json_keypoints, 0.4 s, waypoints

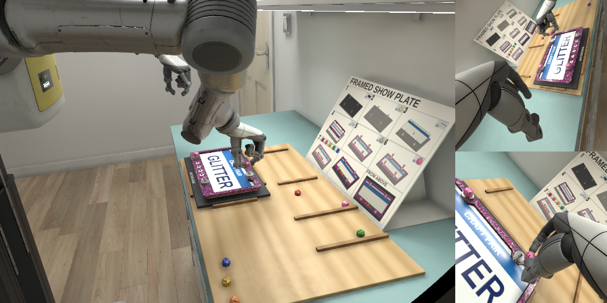R 575 -7 81, 0 0 -100, 94 35 0, 3, tips 18 38 122, 18 67 123, 7 49 68, -11 47 60. L 431 387 211, 0 0 -100, -71 71 0, 18, tips 16 -27 122, 17 -75 124, 7 -47 80, -11 -43 72. Base. Camera 364 -862 500, 17 91 -39, 98 -21 -7
{"right": {"points": [574.6, -6.9, 201.4, 564.0, -10.8, 81.3, 585.9, -2.7, 81.4], "thumb": [17.6, 38.3, 122.2], "index": [18.3, 66.7, 123.5], "middle": [6.8, 49.0, 67.6], "ring": [-10.7, 46.8, 60.2]}, "left": {"points": [431.6, 387.2, 330.7, 417.5, 400.8, 210.7, 444.6, 373.9, 210.6], "thumb": [15.7, -26.5, 122.1], "index": [17.4, -74.7, 124.0], "middle": [6.5, -47.0, 80.3], "ring": [-10.7, -43.1, 71.6]}, "base": [0.0, 0.0, 0.000]}

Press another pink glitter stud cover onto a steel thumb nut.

{"right": {"points": [578.4, 2.1, 195.5, 570.1, -0.7, 75.4, 588.8, 6.3, 75.6], "thumb": [17.6, 44.4, 119.5], "index": [19.9, 59.4, 120.4], "middle": [6.9, 49.0, 67.6], "ring": [-10.6, 46.9, 60.2]}, "left": {"points": [431.5, 386.3, 331.3, 417.6, 399.9, 211.3, 444.5, 373.1, 211.2], "thumb": [15.4, -26.7, 122.0], "index": [16.6, -74.4, 123.5], "middle": [6.5, -47.1, 81.0], "ring": [-10.7, -43.1, 71.7]}, "base": [-0.1, -0.1, 0.000]}
